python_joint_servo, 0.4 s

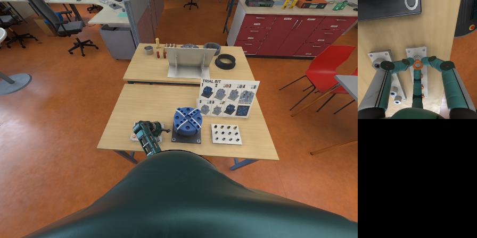R joints -27 12 88 -38 -86 -110, 457 115 52, 0 0 -100, -71 71 0, 19, tips 0 -17 152, 17 10 152, -16 9 152. Torso joints 726. Camera 98 -6 846, 52 -5 -85, -9 -100 0
arm.servo_j([-0.470, 0.203, 1.535, -0.663, -1.504, -1.922])
arm.gripper.move(0.019)
arm.move_thumb(0.000, -0.017, 0.152)
arm.move_index(0.017, 0.010, 0.152)
arm.move_middle(-0.016, 0.009, 0.152)
torso.move(0.726)

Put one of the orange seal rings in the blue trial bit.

arm.servo_j([-0.466, 0.211, 1.632, -0.660, -1.583, -1.989])
arm.gripper.move(0.005)
arm.move_thumb(0.000, -0.012, 0.150)
arm.move_index(0.009, 0.005, 0.149)
arm.move_middle(-0.009, 0.005, 0.149)
